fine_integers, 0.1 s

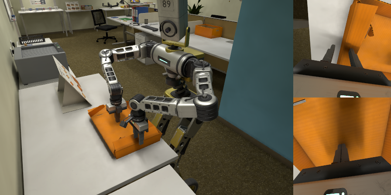R 391 -61 15, 1 -1 -100, -100 0 -1, 0. L 397 210 73, 1 -1 -100, -1 -100 1, 45. Base. Camera 741 861 727, -45 -74 -50, -86 52 0
39138,-6109,1485,-22244,22171,-134,3,39679,21004,7332,31361,-107,126,4451,0,0,0

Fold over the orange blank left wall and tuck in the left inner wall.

39050,-6022,598,-22277,22183,-55,500,39614,21166,6845,31442,-140,5,4452,-4,6,1
